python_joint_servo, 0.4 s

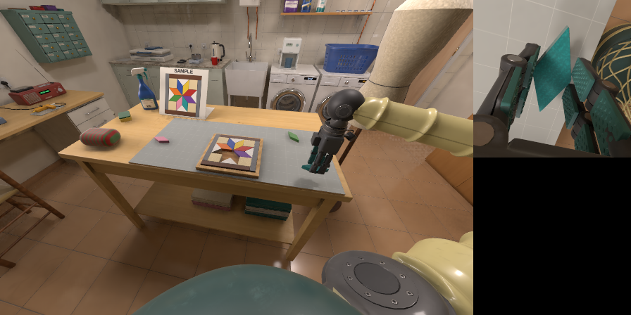R joints 55 103 139 137 -74 -94 -18, 410 -473 949, 1 0 -100, -82 57 -1, 36. Torso joints 505. Base. Head -22 41. Camera 128 -33 1361, 70 -28 -66, -38 -93 0
arm.servo_j([0.960, 1.804, 2.434, 2.385, -1.296, -1.648, -0.315])
arm.gripper.move(0.036)
torso.move(0.505)
base.move(0.000, 0.000, 0.000)
head.move(-0.387, 0.720)

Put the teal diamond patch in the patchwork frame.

arm.servo_j([0.988, 1.514, 2.498, 2.351, -1.347, -1.834, 0.122])
arm.gripper.move(0.032)
torso.move(0.508)
